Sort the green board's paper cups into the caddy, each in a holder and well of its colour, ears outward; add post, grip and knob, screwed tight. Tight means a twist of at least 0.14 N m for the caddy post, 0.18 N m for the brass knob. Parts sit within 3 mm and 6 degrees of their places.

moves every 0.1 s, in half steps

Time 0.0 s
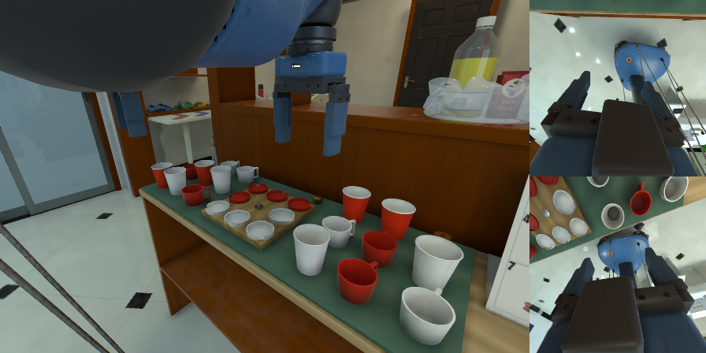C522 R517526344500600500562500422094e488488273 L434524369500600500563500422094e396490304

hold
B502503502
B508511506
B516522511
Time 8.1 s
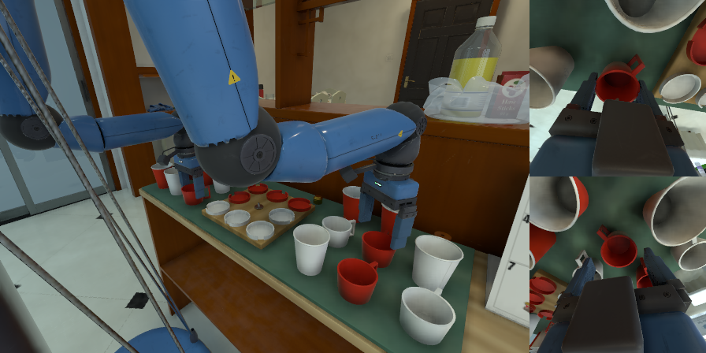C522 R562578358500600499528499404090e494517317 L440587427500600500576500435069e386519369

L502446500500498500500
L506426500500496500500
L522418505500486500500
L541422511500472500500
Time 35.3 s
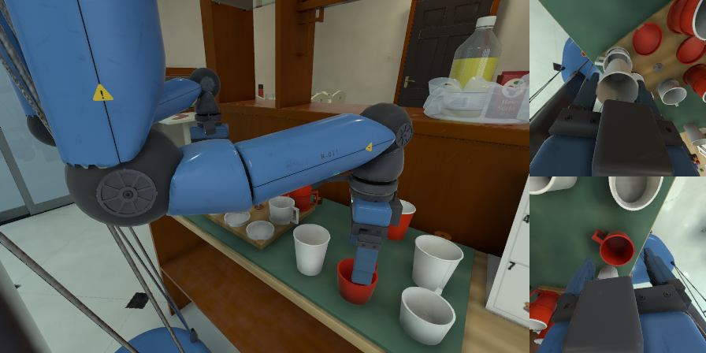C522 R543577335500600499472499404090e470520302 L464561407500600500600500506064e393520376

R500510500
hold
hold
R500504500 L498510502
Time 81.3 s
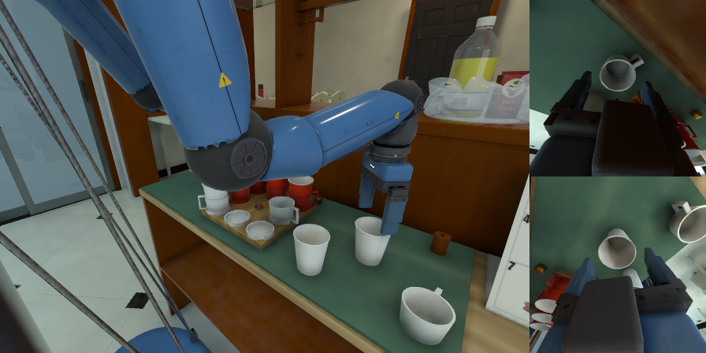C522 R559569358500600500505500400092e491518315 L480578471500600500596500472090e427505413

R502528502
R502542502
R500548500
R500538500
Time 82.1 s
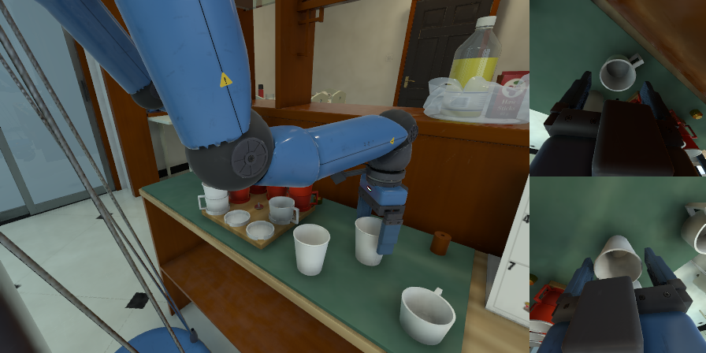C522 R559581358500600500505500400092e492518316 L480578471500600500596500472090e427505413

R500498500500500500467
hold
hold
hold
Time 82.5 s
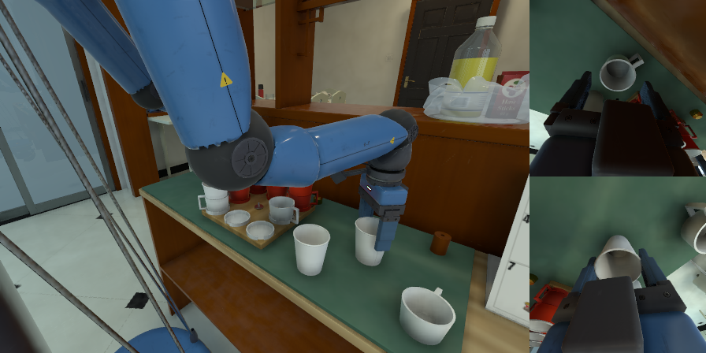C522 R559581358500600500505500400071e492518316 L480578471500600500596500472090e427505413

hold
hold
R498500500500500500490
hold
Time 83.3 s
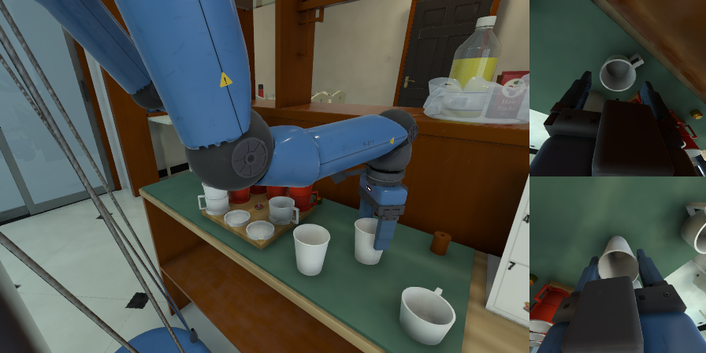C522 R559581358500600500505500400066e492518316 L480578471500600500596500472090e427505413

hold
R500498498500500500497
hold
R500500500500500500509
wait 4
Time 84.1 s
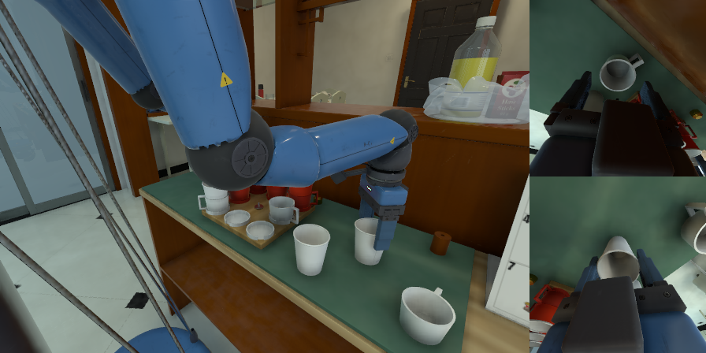C522 R559581358500600500505500400066e492518316 L480578471500600500596500472090e427505413

hold
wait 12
R490488505
R479472515500500498500
R462450530
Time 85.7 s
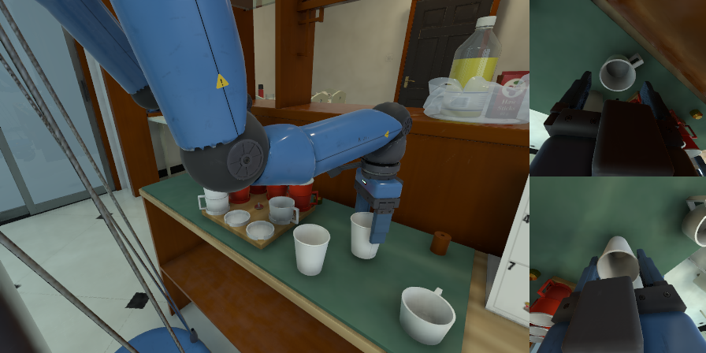C522 R556577361501600500505500400066e490518315 L480578471500600500596500472090e427505413

R443430543
R424424556
R410430565500498502500
R406450570
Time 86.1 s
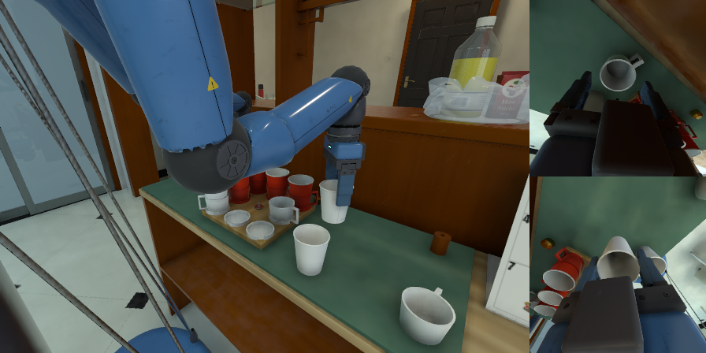C522 R539562373501600500506500400066e485519316 L480578471500600500596500472090e427505413

R406470570
R406486570
R410496569
R422500557
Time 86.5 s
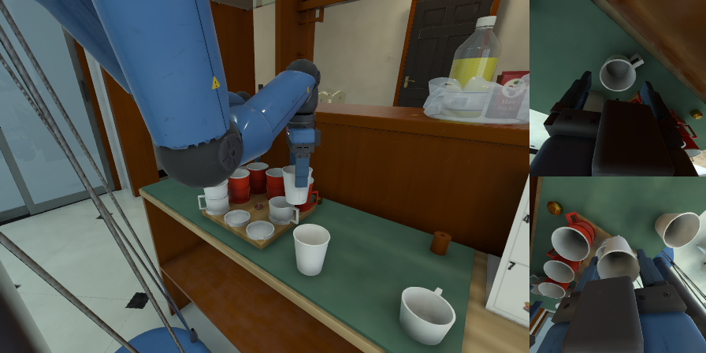C522 R519559388501600500506500400066e482518319 L480578471500600500596500472090e427505413

R439502544
R460504530
R479506517
R492508507
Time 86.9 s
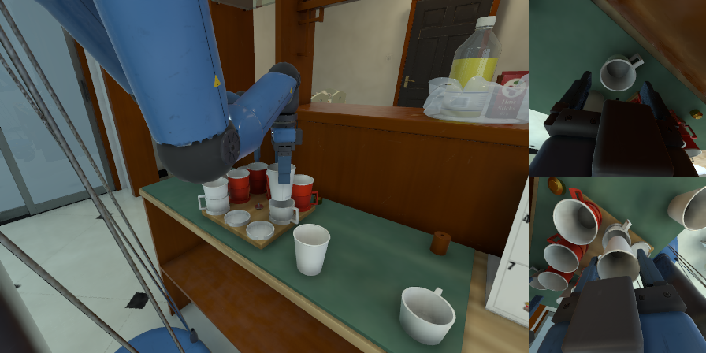C522 R512560394501600500506500400066e481518322 L480578471500600500596500472090e427505413

R496510502
R498510500
R500508500
hold
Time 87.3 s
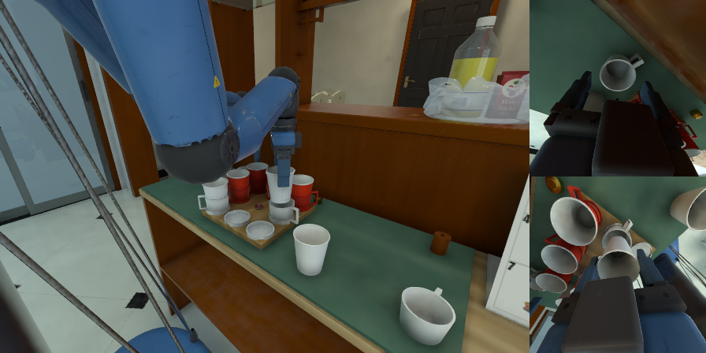C522 R511562394500600500506500400066e481518322 L480578471500600500596500472090e427505413

hold
hold
R502502500 L502504500
R506508502 L502512500
R506520502 L500520502502500500500
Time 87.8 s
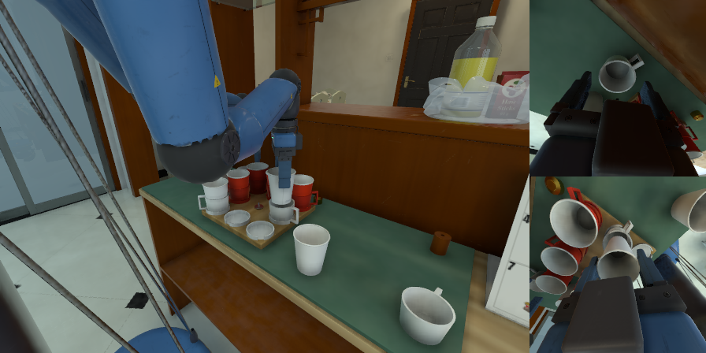C522 R512563394500600500506500400066e481518322 L480580471500600500596500472090e428505414

R504532502 L500528502
R502544500 L500532502
R502550500 L500530502
R500542498 L500524500
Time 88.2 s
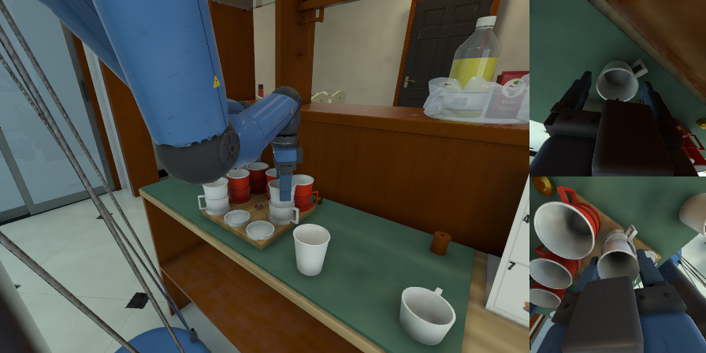C522 R513572394500600500506500400066e481518321 L480586472500600500596500472090e429504415

R500526498500500500520 L500514500500500500476
R500512500 L500506500
hold
hold
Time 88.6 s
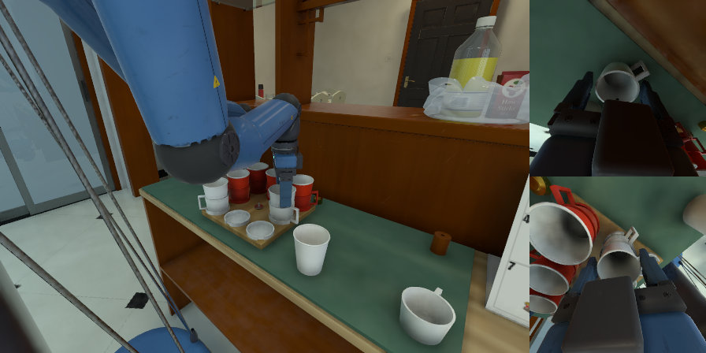C522 R513576394500600500506500400082e481518321 L480588472500600500596500472077e430503416

hold
hold
R500498500 L500496500
R500488500 L500486500500500500495
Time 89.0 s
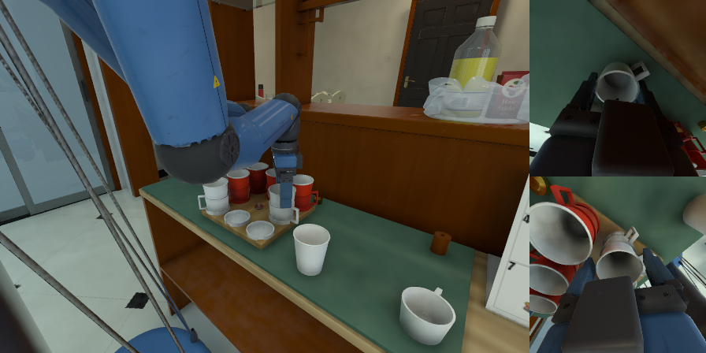C522 R513576394500600500506500400086e481518321 L480588472500600500596500472070e429503416

R498476500 L500472498500502500500
R498464500 L500448494500506500500
R500458498 L499426488500512500500
R502464494 L500412472500526500500
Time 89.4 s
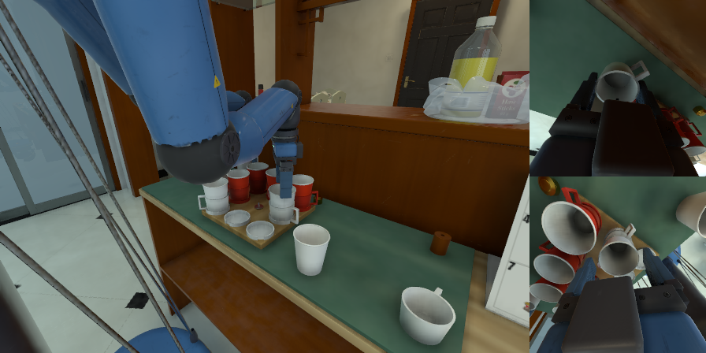C522 R513568394500600500506500400086e481518321 L480575470501600501594500465070e427506412

R507476490500498500500 L499408456500542502500
R516488475500494500500 L500420438500562502500
R529496458500490500500 L501442424498576502500
R542500436500486500500 L501468414498584502500
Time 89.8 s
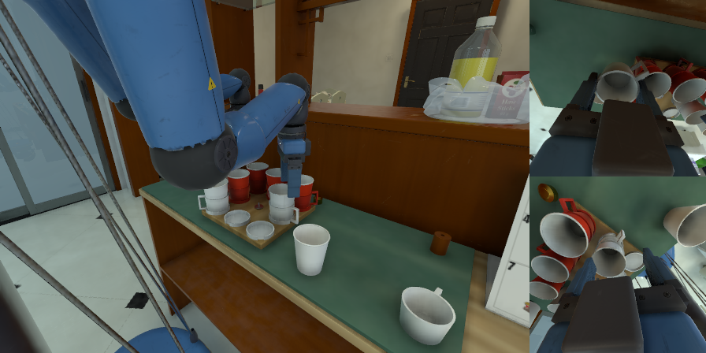C522 R516565389500600500510500401086e481519318 L480560458500600501572500431070e422511403

R555500419500482500500 L501486412500588502500
R562500408500480500500 L499496412500588502500
R564500404498480498500 L499500414500588502500
R564500402498480498500 L499502414498588500500
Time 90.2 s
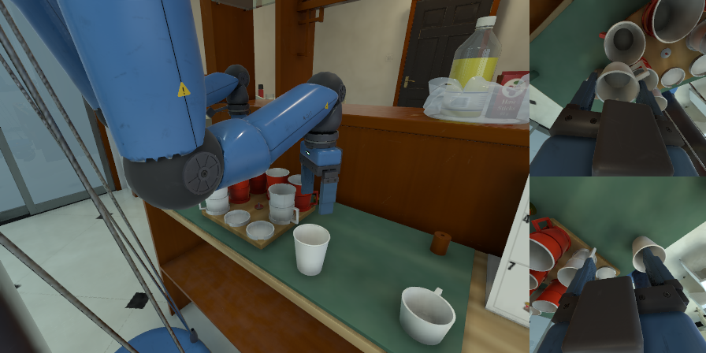C522 R531565367500600500526500404086e478520309 L480558437500600501505501400070e417516393

R566500402498478500504 L499502414498588500500
R566500402498478500500 L501500414500588500500
R566500402500478498500 L501500414500588502500
R566500400500480498500 L501500414500586502500
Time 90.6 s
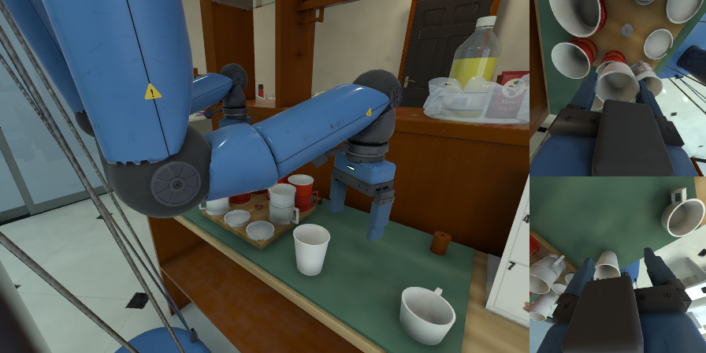C522 R545565346500600501542501409090e477520306 L481559418500600501442501419070e411518385

R566500400498480500500 L501500414498586500500
R566500404498478500500 L499500416498586500500
R564500410498480498500 L499502420500584500500
R553500423498484498500 L500508430500572500500
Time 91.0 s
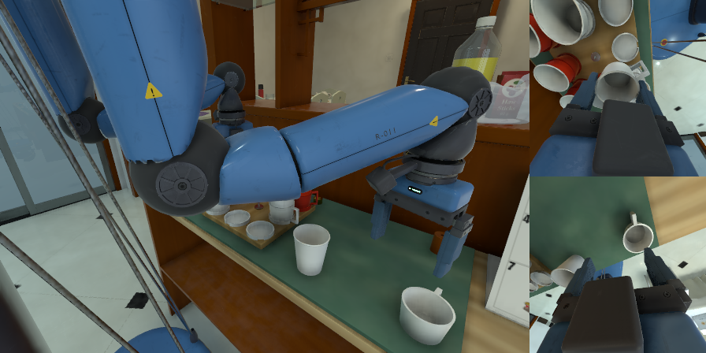C522 R557565327500600501554501416090e481520306 L480559401500600501407500463070e406519380

R542504438498488498500 L499518444498556500500
R529516460498492500500 L500538464498538500500
R517530479498494500500 L499558480500522500500
R506542492 L498570492500510500500
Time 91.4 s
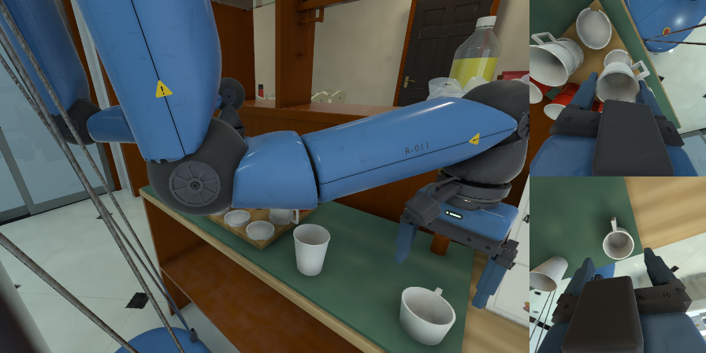C522 R564569318499600501560501420090e486519306 L481567392500600501400500494070e403520378

R500548498 L500568498
R500540500 L500550500
R500526500 L500530500
R500512500 L500514500
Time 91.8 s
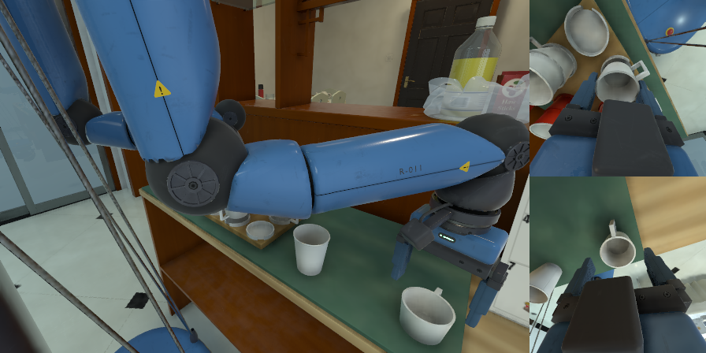C522 R564578317500600500560501420090e485519306 L481579392500600501400500496070e402520378

hold
R498500500
hold
R500502500 L500500500
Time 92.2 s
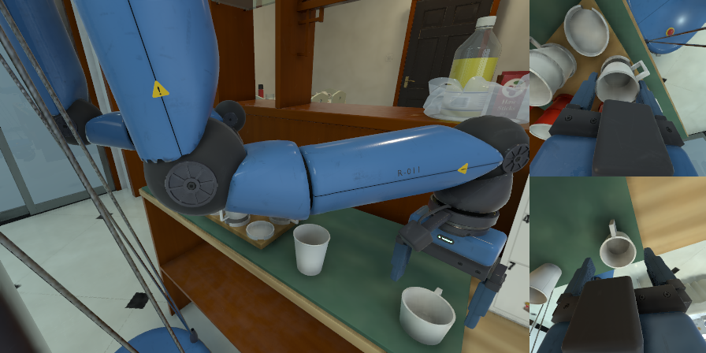C522 R564578317500600500560500420090e485519306 L480579392500600501400500495070e402520378

R500510500498500500500 L500504500500498500500
R498522500 L500510502500496500500
R498534500 L500516502
R500540500 L500518500
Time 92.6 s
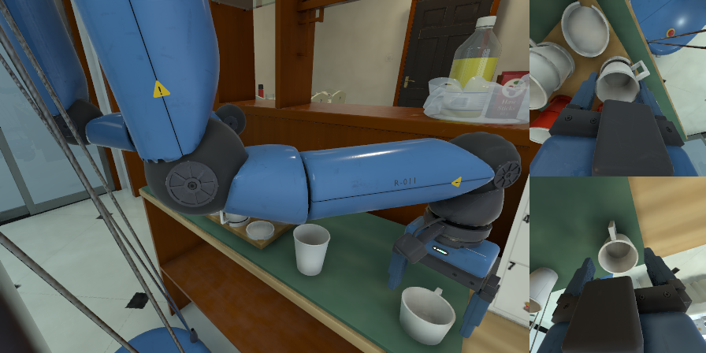C522 R564583317500600499560500420090e485519306 L480581393500600501400500494070e402520378

R502532500 L500514500
R500520500500500498476 L500510500500500500514
R500510500 L500504500500500500512
hold
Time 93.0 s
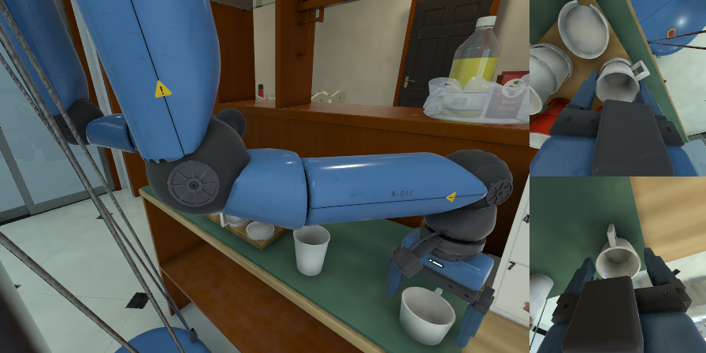C522 R564588317500600500560499420088e485519306 L481584393500600501400500494070e402520378

hold
hold
hold
R498496500500502500500 L500498500
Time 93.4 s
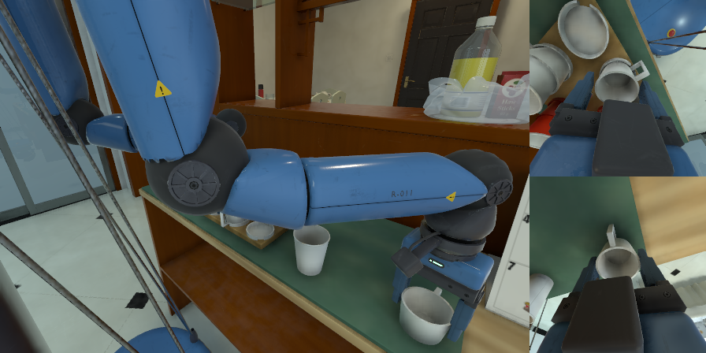C522 R564588317500600500560499420070e485519306 L481584392500600501400500494082e402520378

R494486504500506500495 L500486500
R485472511500512500500 L500470500
R470446528500528500500 L500446500
R451424545500546500500 L498428500
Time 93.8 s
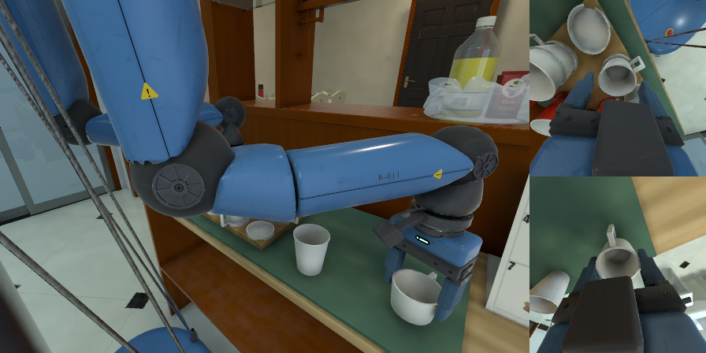C522 R559579322501600499546499411070e482520306 L481575392500600501400500494082e402520378

R430418562500564500500 L498430502500498500500
R415422575502576502500 L496448508500494500500
R411444579502580502500 L492472526500480500500
R413470577502580502500 L485490541500466502500
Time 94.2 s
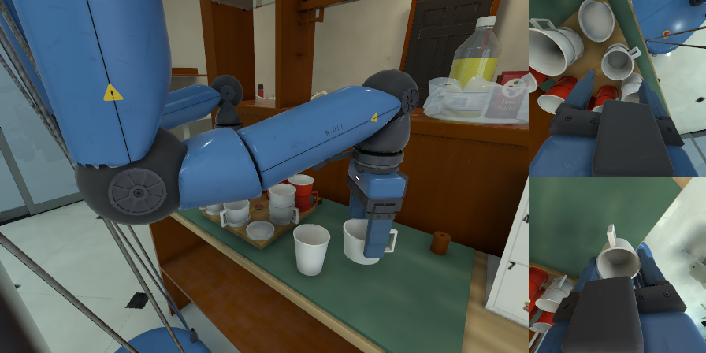C522 R541565338501600499491499400070e472520303 L479566396500600501401500483082e402520378

R415488575502580502500 L478498563500452502500
R417496575502578500500 L471500580500436500500
R417500575502576500500 L466500592500426500500
R419500575502576500500 L464500598500422500500
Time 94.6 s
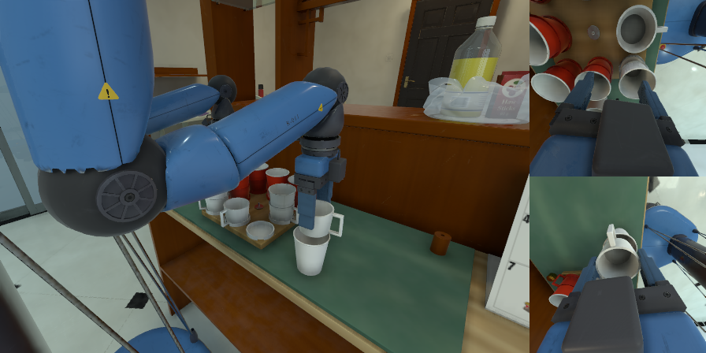C522 R523564354501600499437500422070e468520299 L473565414500600500422500438082e402520380

R419502573502576502500 L464500600500420500510
R419502573502576502500 L464500602500420500500
R420500571502576500500 L464500602502420500500
R426500568502570500500 L466500596502424500500
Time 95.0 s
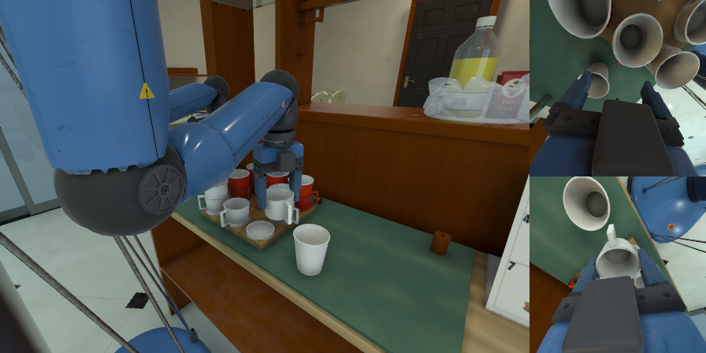C522 R508564368501600499408501462070e471520299 L466565434500600499464499407092e404519385

R436504558502560502500 L469500584500430500500
R453518541502544502500 L476502565500448502500
R470534526500526502500 L485504541502468502500
R485550513500512500500 L495510518502484500500
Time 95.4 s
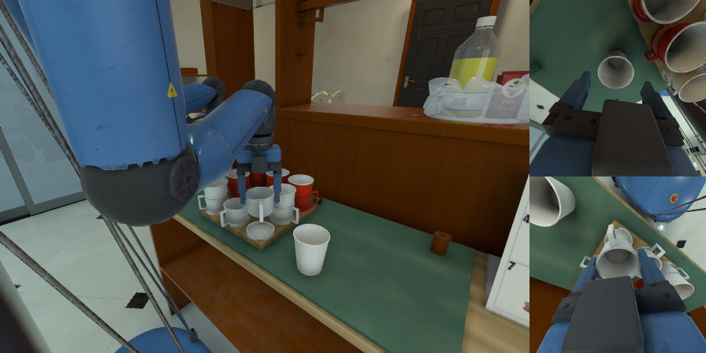C522 R497570378500600499400500496070e473520302 L460566449500600499505499400092e407518390

R496556504502504500500 L500514504
R500548500 L500512500
R500532498 L498510500
R500516498 L500508500
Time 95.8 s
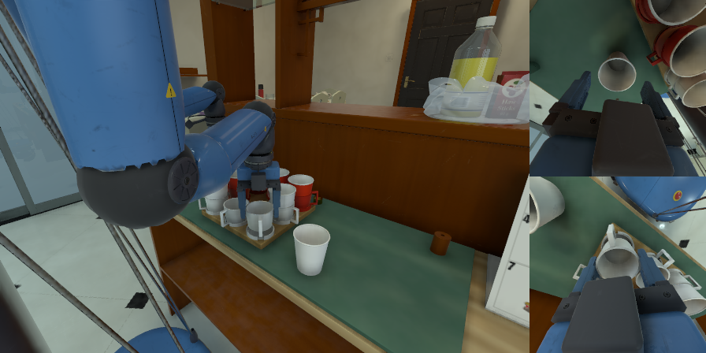C522 R497579378500600500400500497070e473520302 L460569449500600500506500400092e406518390

hold
R500500500
L500498500
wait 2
R500504500500502500500 L500512500
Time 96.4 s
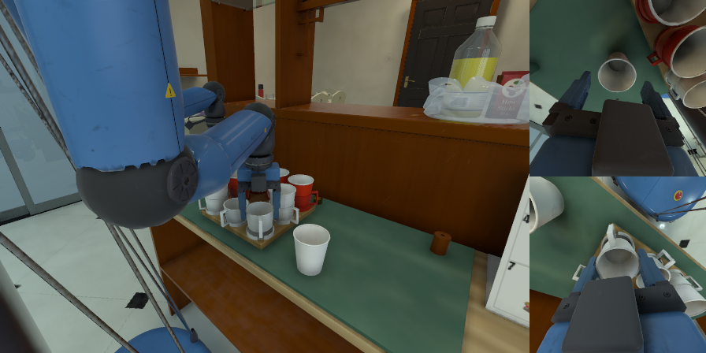C522 R497579378500600500400500497070e473520302 L460570449500600500506500400092e406518390

R500510500 L500528500
R500516500 L500542500
R500518502 L500546500502500500500
R500514500 L500538500
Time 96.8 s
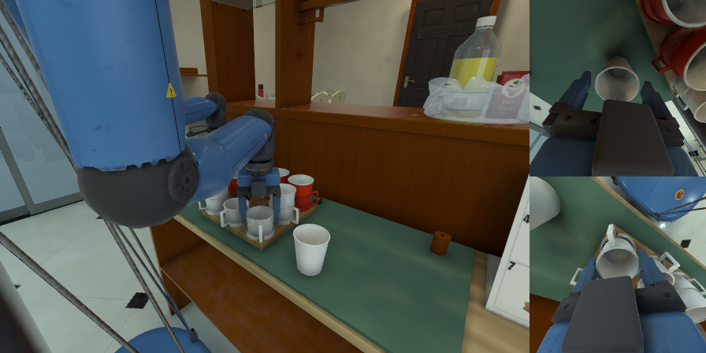C522 R497583378500600500400500497070e473520302 L460579449500600500506500400092e406518390

R500508500 L500526500
R498504500 L500512500
hold
hold
R500500498500500500514 L500500500500500500467
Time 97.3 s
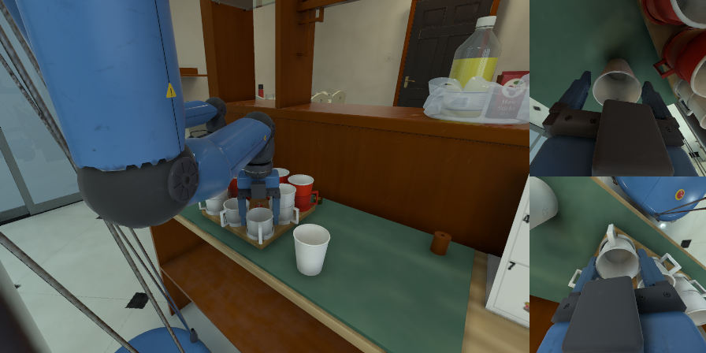C522 R497584378500600500400500497070e473520302 L460581449500600500506500400092e406518390

R500500500500500500512
hold
L500498500
hold
hold
